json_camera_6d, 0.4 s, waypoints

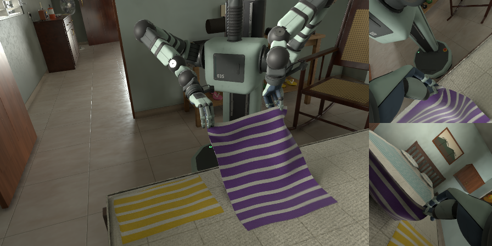R 85 4 867, 21 98 3, 24 -3 -97, 0, tips 13 38 105, 19 44 106, 5 45 107, -10 38 102. L 345 -50 933, 35 93 11, 24 3 -97, 0, tips 11 -34 104, 18 -40 105, 3 -40 105, -11 -39 103. Camera 636, -7 -88 -47
{"right": {"position": [0.085, 0.004, 0.867], "rotation": [0.948, -0.213, 0.235, 0.235, -0.026, -0.972], "gripper": 0.000, "thumb": [0.013, 0.038, 0.105], "index": [0.019, 0.044, 0.106], "middle": [0.005, 0.045, 0.107], "ring": [-0.010, 0.038, 0.102]}, "left": {"position": [0.345, -0.050, 0.933], "rotation": [0.903, -0.371, 0.217, 0.244, 0.026, -0.969], "gripper": 0.000, "thumb": [0.011, -0.034, 0.104], "index": [0.018, -0.040, 0.105], "middle": [0.003, -0.040, 0.105], "ring": [-0.011, -0.039, 0.103]}}

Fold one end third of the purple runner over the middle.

{"right": {"position": [0.081, -0.066, 0.830], "rotation": [0.951, -0.209, 0.229, 0.253, 0.095, -0.963], "gripper": 0.000, "thumb": [0.019, 0.078, 0.078], "index": [0.015, 0.019, 0.092], "middle": [0.004, 0.030, 0.097], "ring": [-0.010, 0.038, 0.102]}, "left": {"position": [0.341, -0.119, 0.895], "rotation": [0.890, -0.250, 0.382, 0.428, 0.164, -0.889], "gripper": 0.000, "thumb": [0.018, -0.073, 0.079], "index": [0.015, -0.018, 0.091], "middle": [0.005, -0.027, 0.097], "ring": [-0.011, -0.039, 0.103]}}
